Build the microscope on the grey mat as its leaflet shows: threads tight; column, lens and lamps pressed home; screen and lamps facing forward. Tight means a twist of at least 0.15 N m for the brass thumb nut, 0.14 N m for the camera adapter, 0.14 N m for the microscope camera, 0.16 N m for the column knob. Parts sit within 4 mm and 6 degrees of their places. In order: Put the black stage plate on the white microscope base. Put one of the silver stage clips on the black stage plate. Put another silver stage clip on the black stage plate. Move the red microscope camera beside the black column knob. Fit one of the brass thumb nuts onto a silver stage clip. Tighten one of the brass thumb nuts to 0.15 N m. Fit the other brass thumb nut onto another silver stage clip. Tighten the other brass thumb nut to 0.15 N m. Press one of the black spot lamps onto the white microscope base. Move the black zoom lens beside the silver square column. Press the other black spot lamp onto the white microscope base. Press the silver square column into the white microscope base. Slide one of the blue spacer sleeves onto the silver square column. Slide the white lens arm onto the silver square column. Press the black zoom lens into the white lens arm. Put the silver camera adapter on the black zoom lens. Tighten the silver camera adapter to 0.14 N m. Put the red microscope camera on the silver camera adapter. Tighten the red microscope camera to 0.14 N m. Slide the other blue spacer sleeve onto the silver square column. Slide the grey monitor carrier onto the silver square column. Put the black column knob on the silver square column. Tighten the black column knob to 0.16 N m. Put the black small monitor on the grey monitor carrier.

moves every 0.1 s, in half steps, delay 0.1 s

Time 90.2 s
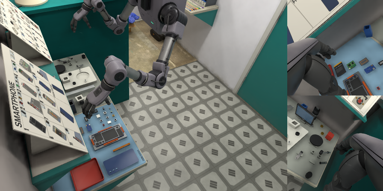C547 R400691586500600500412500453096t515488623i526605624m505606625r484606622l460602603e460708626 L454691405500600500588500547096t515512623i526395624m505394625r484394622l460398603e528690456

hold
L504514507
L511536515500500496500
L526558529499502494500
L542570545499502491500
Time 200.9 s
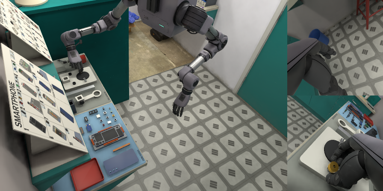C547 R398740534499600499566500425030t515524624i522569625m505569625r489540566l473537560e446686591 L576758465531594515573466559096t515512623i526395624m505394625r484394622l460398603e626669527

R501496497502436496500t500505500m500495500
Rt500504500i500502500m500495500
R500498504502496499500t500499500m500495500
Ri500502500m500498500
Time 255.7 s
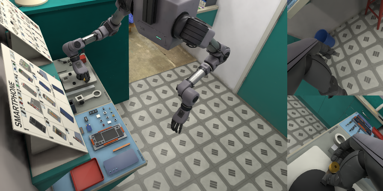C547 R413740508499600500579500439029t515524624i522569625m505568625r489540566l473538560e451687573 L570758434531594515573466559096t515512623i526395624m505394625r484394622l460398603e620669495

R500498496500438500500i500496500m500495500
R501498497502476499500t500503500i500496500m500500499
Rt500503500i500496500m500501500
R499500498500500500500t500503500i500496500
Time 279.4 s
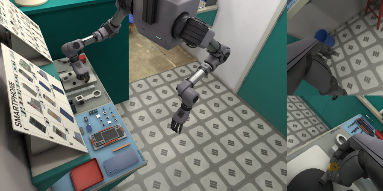C547 R413740507500600501554501416018t515531624i522564626m505565625r489540563l473538556e455681584 L570758434531594516573466559096t515512623i526395624m505394625r484394622l460398603e620669495

R502500499498608501500t502509497l500500498
R502498499497606502500r500500497l500500498
R502498499497606502500r500501497l500501498
R502498499499606503500l500501498
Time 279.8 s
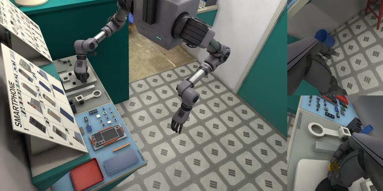C547 R413740507501600500477500403018t515531623i522564625m505564625r489540560l473538554e472683591 L570758434531594515573466559096t515512623i526395624m505394625r484394622l460398603e620669495

R500498500501608502500
R500498500501610502500t501508498r500501498l500501498
R500498500501610502500
R500498500501608502500
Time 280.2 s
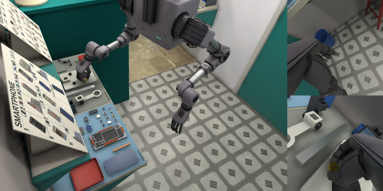C547 R413740506501600499414500450018t515531623i522564625m505564625r488541557l473539552e498697568 L570758434531594515573466559096t515512623i526395624m505394625r484394622l460398603e620669495

R500498500501600502500r500501499l500501499
R500498500504562502500
R501498502503524501500
hold
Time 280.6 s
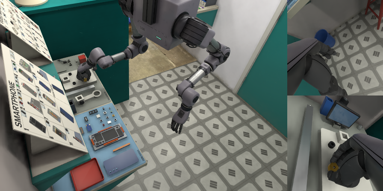C547 R413740506500600499400500505018t515531624i522564625m505564625r488543556l472540551e506700551 L570758434531594515573466559096t515512623i526395624m505394625r484394622l460398603e620669495

Rt501507498
R501498502503506501500t501512497i499491498m500494498
R501500502502538499500t502521493i499487496m500490496r500500501l500500501
R501500502500574500500t502526490i499484495m500487494
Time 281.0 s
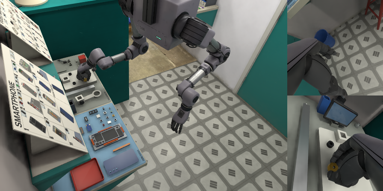C547 R413740506500600500401500511018t515531624i522564625m505563624r488543556l472540551e506701547 L570758434531594515573466559096t515512623i526395624m505394625r484394622l460398603e620669495

R500500500500590500500t502527489i499482494m500486494
R501498502502586499500t502524491i499484495m500488495r500500499l500500499
R501498502502554499500t504527489i499483494m500486494l500500499
Rt503520493i499487496m500490496
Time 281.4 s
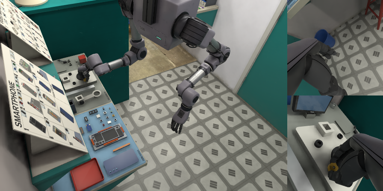C547 R413740506500600499425500566016t514532624i522563625m505563624r488543556l472540551e500702533 L570758434531594515573466559096t515512623i526395624m505394625r484394622l460398603e620669495

Rt504522492i499487495m500489495
Rt505525491i499485495m500488495
R502500503500506500500t505528489i499483494m500487494
R502500503500544500500
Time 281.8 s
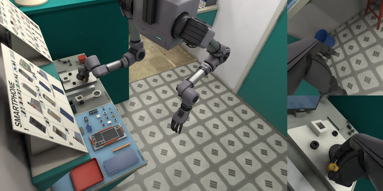C547 R413740506499600500428500569016t514531624i522563625m505563624r488543556l472540551e500702533 L570758434531594515573466559096t515512623i526395624m505394625r484394622l460398603e620669495

R501500502501578497500
R501498502501560497500
R501498502502522499500t504521493i499487496m500490496r500501500
R504500502i499488496m500490496
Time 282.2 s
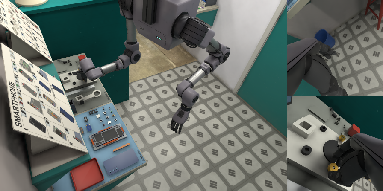C547 R413740506499600500460500592016t513531624i522562625m505563624r488543556l472540551e491702527 L569758434531594515573466559096t515512623i526395624m505394625r484394622l460398603e620669495

Rt506524491i499486495m500489495
R501500502500500500500t506527489i499485494m500487494
hold
hold
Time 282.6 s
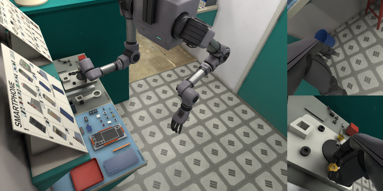C547 R413740506499600500461500592016t514531624i522562625m505562624r488544556l472540551e491702527 L570758434531594515573466559096t515512623i526395624m505394625r484394622l460398603e620669495

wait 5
Rt506526490i499486495m500488495
Rt503513496i499493498m500494498
R503500501499496498500t500499500i500501500m500499500
Rm500501500
R503500501500494500500
R503500501500492500500t500500499i500501500m500501500
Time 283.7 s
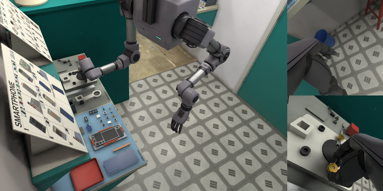C547 R413740506500600500458500591021t514529624i522564625m505564625r488544556l472540551e492702527 L570758434531594515573466559096t515512623i526395624m505394625r484394622l460398603e620669495

R503500501500486500500t500499500m500502500
R502500499500452500500t500495500i500505500m500505500r500499501l500500501
R502502499500414500500t501494500i501506499m500505500r500498505l500499504
R504502502500396500500t501496500r500499505
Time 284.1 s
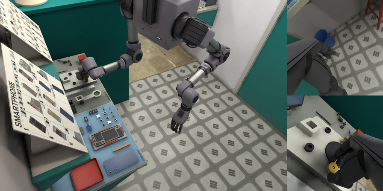C547 R413740506500600500429500571029t514525624i522568625m505568625r488542557l472540552e499702532 L570758434531594515573466559096t515512623i526395624m505394625r484394622l460398603e620669495

R502500503498394501500t501499500i500502500r500499505l500499504
R498498501498392501500r500499505l500499504
R498498501498392501500t501502500m500499500r500498505l500498505
R498498501498394501500t500505500i500497500m500496500r500499504
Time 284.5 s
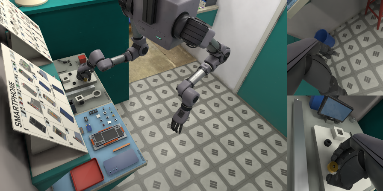C547 R413741507501600501400501499031t515524624i523570625m505569625r489541564l473538558e505700552 L570758434531594515573466559096t515512623i526395624m505394625r484394622l460398603e620669495

R500498500498402501500i500495500
R500498500497440502500m500496500r500500501
Rt500503500i500495500m500496500
R502500499497500499500t500503500i500499500m500496500
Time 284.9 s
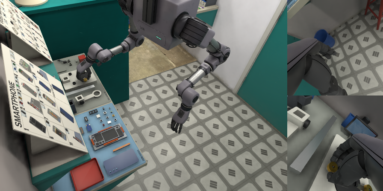C547 R413740507500600500411500454022t515529624i522567626m505565625r489540566l473537560e498696569 L570758434531594516573466559096t515512623i526395624m505394625r484394622l460398603e620669495

Rt500503500m500501500
R500500500500504500500t500503500m500501500
Rt501509498i499493498m500494498r500500499l500500499
Rt502519493i499487496m500488495r500500497l500500498
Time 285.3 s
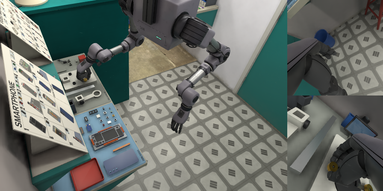C547 R413740507500600500410500456020t514531624i522566625m505565625r489540566l473537559e499696569 L570758434531594515573466559096t515512623i526395624m505394625r484394622l460398603e620669495

R500500500t503524490i499485495m500486494l500500497
Rt503520493i499488497m500489496r500500497
Rt503522492i499487496m500488495r500500497l500500497
R500500500500506500500t503519494i499489497m500489496
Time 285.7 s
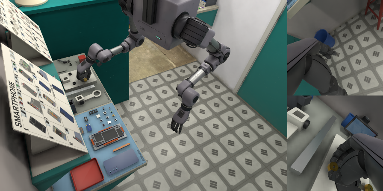C547 R413741507500600500410500456017t514532624i522564625m505563625r489540562l473537556e499696569 L570758434531594515573466559096t515512623i526395624m505394625r484394622l460398603e620669495

R500500500500534500500r500500497l500500498
R500500500500558500500t504521492i499488496r500500497l500501498
R502500499500544500500t504524491i499487496m500488495l500501498
R502500499500516500500t507527489i499485495m500486494r500501497l500501498
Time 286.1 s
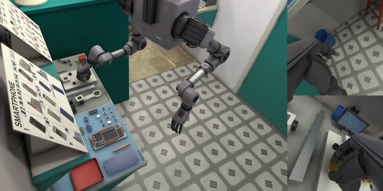C547 R413741506500600499401500483017t511532624i522564625m505563625r489540559l473538553e504699558 L570758434531594515573466559096t515512623i526395624m505394625r484394622l460398603e620669495

Rt508528488i499485495m500485493l500501498
Rt509528488
R500500500500504500500r500501499l500501499
R500500500500524500500
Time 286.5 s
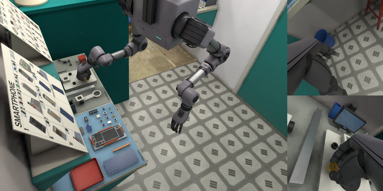C547 R413741507500600499401499485016t511532623i522564625m505562625r488541556l473539552e504699557 L570758434531594515573466559096t515512623i526395624m505394625r484394622l460398603e620669495

R500500500500540500500
R501500497500530500500
hold
Rt510528488i499484494r500501500l500501499
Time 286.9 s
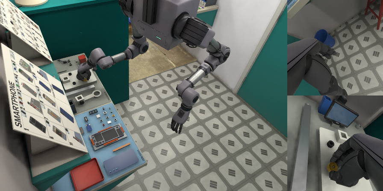C547 R413741507499600499400499504015t511533623i522564625m505562625r488542556l472539551e506700551 L570758434531594515573466559096t515512623i526395624m505394625r484394622l460398603e620669495

hold
R499500498502504499500
R499500498502524499500t511528488
R499500498500540500500
R501498497500530500500
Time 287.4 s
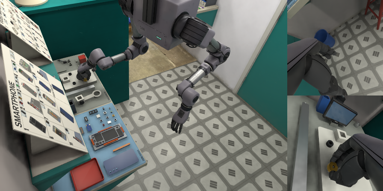C547 R413741507500600500401500515016t512532623i522564625m505562625r488543556l472540550e506701546 L570758434531594515573466559096t515512623i526395624m505394625r484394622l460398603e620669495

R500498500500512500500
R501500502500504500500
hold
hold
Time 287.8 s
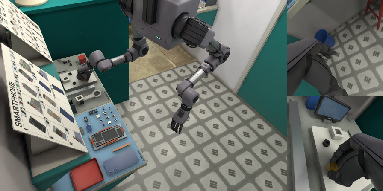C547 R413741506500600500403500524016t515532624i522563625m505562625r488543556l472540550e506701545 L570758434531594515573466559096t515512623i526395624m505394625r484394622l460398603e620669495

R501500502500510500500
R500500500500518500500
R500500500500514500500
hold
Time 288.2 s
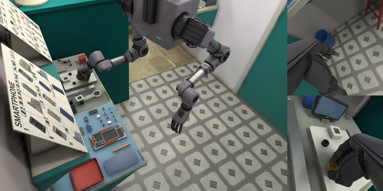C547 R413741506500600500405500531016t514532624i522563625m505562625r488543556l472540550e506701543 L570758434531594515573466559096t515512623i526395624m505394625r484394622l460398603e620669495

hold
R501498502t506522492i499489497m500489496
Rt502508498i500496499m500496499
Rt500499500i500501500m500500499
Rm500500499
Rt501499500i500501500m500500499
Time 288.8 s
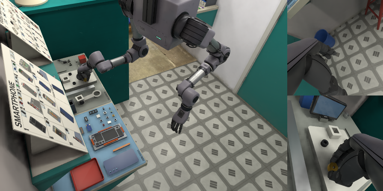C547 R413740506499600500405500532019t514530624i522565625m505564625r488543556l472540550e506701543 L570758434531594515573466559096t515512623i526395624m505394625r484394622l460398603e620669495

Rm500501500
R500496500t501498500i500502500m500503500
R500492500t500492500i501507500m500507500r500499503l500499503
R500484500t500490500i501511499m500508500r500499505l501498505
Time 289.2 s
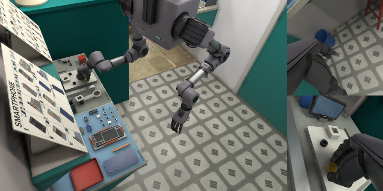C547 R413740507500600500405500532026t515527624i522568625m505567625r488543557l472540551e506701543 L570758434531594515573466559096t515512623i526395624m505394625r484394622l460398603e620669495

R500474500t500493500i501508500r500499505l501497506
R500466500i500502500r500499505l500498505
R500464500r500499505l500500504
R500478500i500498500r500499504l500500503
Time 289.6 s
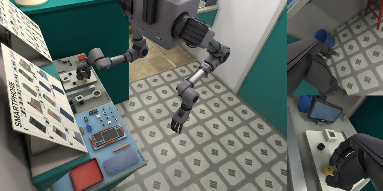C547 R413733507499600500405500532039t515520624i523574625m505573625r489541563l473537558e505701541 L570758434531594515573466559096t515512623i526395624m505394625r484394622l460398603e620669495

hold
R500500500r500499501
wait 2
Rt500497501i500504501m500496498
Rt500487502i501514502m500483488
Rt501477501i502521502m500472468
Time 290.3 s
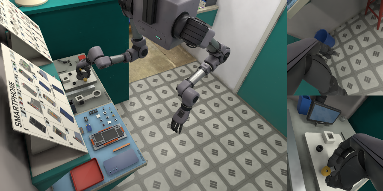C547 R413732506500600500405500532040t514518625i523576626m505571624r489540566l473537559e505701541 L570758434531594515573466559096t515512623i526395624m505394625r484394622l460398603e620669495

Rt501474499i503526499m500476458
Rt501479497m500488464
Rm500498480
Rm500500492
